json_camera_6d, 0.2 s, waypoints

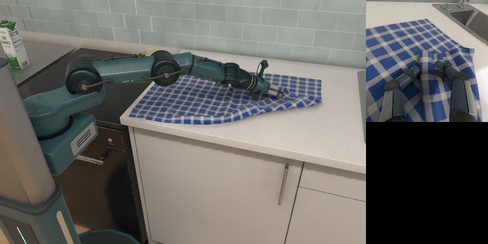R 344 -110 1195, 83 20 52, 47 24 -85, 27, tips 0 -21 122, 10 20 123, -10 20 123. Camera 699, -4 -81 -58
{"arm": {"position": [0.344, -0.110, 1.195], "rotation": [0.297, -0.949, -0.108, 0.471, 0.245, -0.847], "gripper": 0.027, "thumb": [0.000, -0.021, 0.122], "index": [0.010, 0.020, 0.123], "middle": [-0.010, 0.020, 0.123]}}

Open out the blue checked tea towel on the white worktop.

{"arm": {"position": [0.345, -0.110, 1.195], "rotation": [0.285, -0.958, -0.034, 0.458, 0.167, -0.873], "gripper": 0.006, "thumb": [0.000, -0.010, 0.122], "index": [0.010, 0.010, 0.123], "middle": [-0.010, 0.008, 0.124]}}
